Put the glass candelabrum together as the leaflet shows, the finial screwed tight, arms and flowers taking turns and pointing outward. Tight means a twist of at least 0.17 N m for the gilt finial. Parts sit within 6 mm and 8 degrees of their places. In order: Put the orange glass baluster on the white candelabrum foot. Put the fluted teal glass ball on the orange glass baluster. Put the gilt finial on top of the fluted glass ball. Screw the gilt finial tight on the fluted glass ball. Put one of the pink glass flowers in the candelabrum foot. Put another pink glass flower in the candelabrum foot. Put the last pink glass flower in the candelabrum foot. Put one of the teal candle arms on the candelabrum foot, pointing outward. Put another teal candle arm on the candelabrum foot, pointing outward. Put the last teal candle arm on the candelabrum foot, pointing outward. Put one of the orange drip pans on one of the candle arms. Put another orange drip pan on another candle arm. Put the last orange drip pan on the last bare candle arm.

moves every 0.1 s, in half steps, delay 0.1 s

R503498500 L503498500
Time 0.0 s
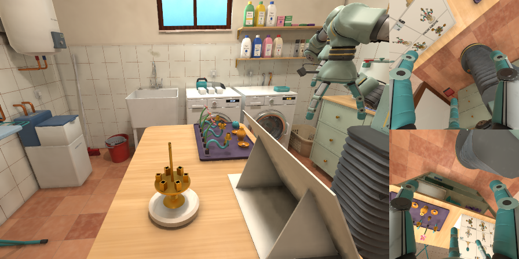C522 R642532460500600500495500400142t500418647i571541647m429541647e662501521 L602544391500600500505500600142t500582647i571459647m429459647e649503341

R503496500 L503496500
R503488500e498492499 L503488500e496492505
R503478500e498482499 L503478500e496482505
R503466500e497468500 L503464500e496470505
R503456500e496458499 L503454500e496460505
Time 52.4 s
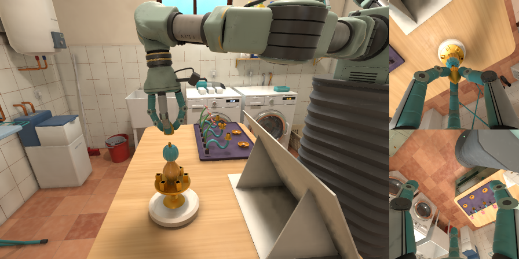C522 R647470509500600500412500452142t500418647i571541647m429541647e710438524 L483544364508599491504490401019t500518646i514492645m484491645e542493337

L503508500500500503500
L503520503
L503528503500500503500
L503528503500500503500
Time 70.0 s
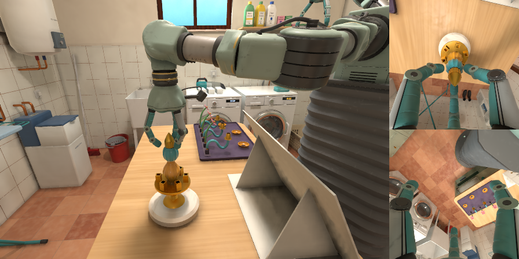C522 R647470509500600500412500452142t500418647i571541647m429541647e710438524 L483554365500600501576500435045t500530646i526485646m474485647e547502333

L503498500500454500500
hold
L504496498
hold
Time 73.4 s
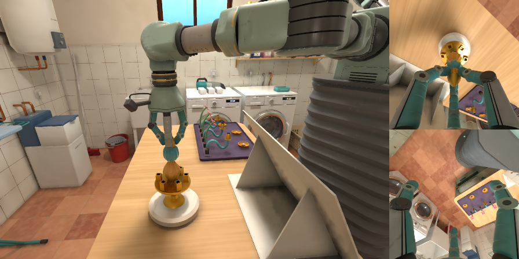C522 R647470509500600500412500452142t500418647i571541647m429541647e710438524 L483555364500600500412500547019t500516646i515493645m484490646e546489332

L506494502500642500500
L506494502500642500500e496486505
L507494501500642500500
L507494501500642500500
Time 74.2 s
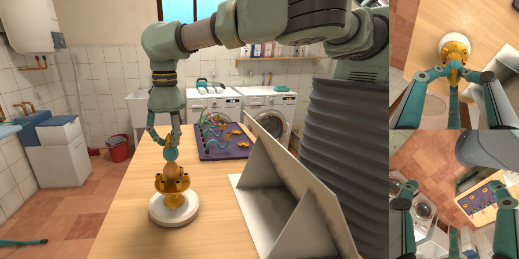C522 R647470509500600500412500452142t500418647i571541647m429541647e710438524 L483555365499600499554501584019t500516645i514492645m483490646e546484333

L507494498500618500500
L504494498500580500500
L504494498500542500500
Lt499483491i481508489m524516484
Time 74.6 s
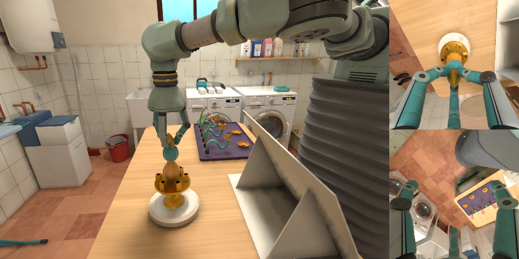C522 R647470509500600500412500452142t500418647i571541647m429541647e710438524 L483555365500600500595500530019t500516645i514492645m483491646e546482333

Lt499485492i484507491m522515486
hold
Lt499484492m523515485
hold
hold
L504492498
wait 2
L505492497500502500500t499488494i487506494m518512490
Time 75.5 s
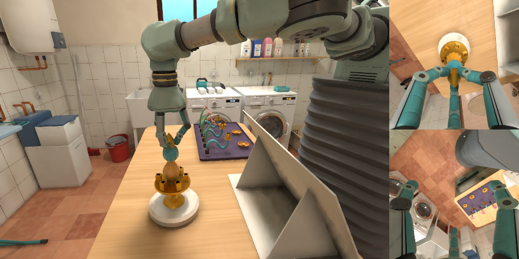C522 R647470509500600500412500452142t500418647i571541647m429541647e710438524 L483555365500600500597500524019t500517646i514491645m483491646e546482334

L505492497500498500500t500496498i496502498m506504497
L504492498500464500500t500501500i501500500m499500500
L504494498499424502500t500502500i501499500m498499500e496514502
L504494498499386502500t500503500i502498500m497499500
L506496500499368502500t500504500i502497499m497499500
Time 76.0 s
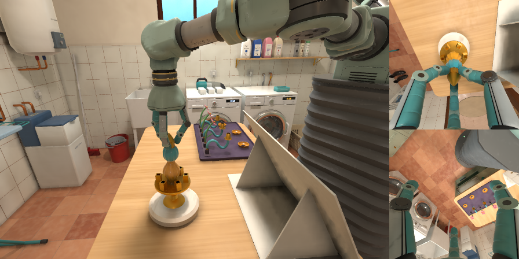C522 R647470509500600500412500452142t500418647i571541647m429541647e710438524 L483554365500600500588500547025t500519646i518491646m481489647e546482333

L503498500502358501500t500510501i507494500m493496500e497518500
L503498500502354501500t500509500i509494500
L503498500502352501500t500506500i506497501m496497500
L503496500500352500500e495514503
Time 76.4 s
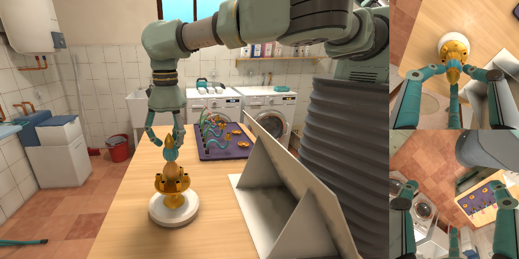C522 R647470509500600500412500452142t500418647i571541647m429541647e710438524 L484554364500600500526500597042t500528646i525485646m475486647e546485333

L503496500500354500500
L503496500500354500500e495518503
L504498498500354500500
L504498498500352500500e496520502
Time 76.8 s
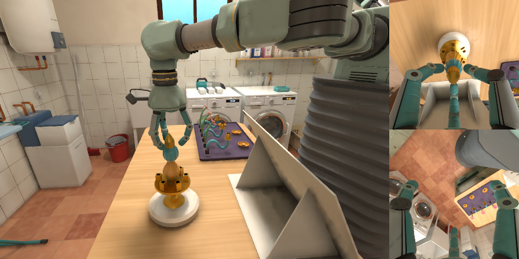C522 R647470509500600500412500452142t500418647i571541647m429541647e710438524 L483554365500600500444500583044t500530646i526485646m474485647e546487333

L503496500500352500500
L503496500500352500500e497522500
L503496500500354500500
L503496500500354500500e497524503
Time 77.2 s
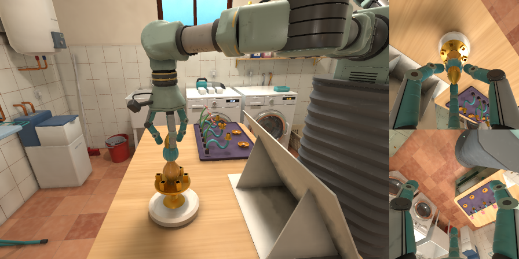C522 R647470509500600500412500452142t500418647i571541647m429541647e710438524 L483554365501600500401500512044t500530646i526485646m474485647e546490332

L504498498500354500500
L504498498500352500500
L504496498500352500500e496522505
L503496500498354499500
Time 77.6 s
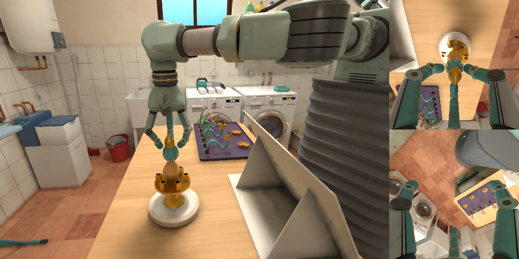C522 R647470509500600500412500452142t500418647i571541647m429541647e710439523 L484554365500600501425501433044t500530646i526485646m474485647e547494332

L503496500500362500500e495524506
L503496500500378500500
L503496500500416500500
Lt500496500i497502500m504502500
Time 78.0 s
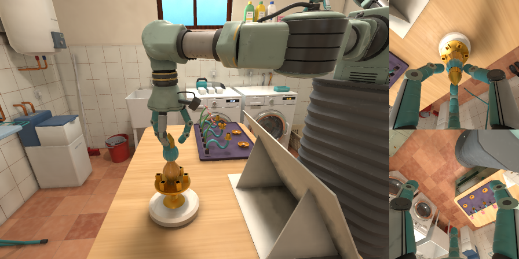C522 R647470509500600500412500452142t500418647i571541647m429541647e710438523 L483554365500600501493501400044t500530646i526485646m474485647e547497332

Lt500488500i490506500m511506500
Li490506500m511506500
Lt500488500i489506500m511507500
Lt500498499i498501499m503502498
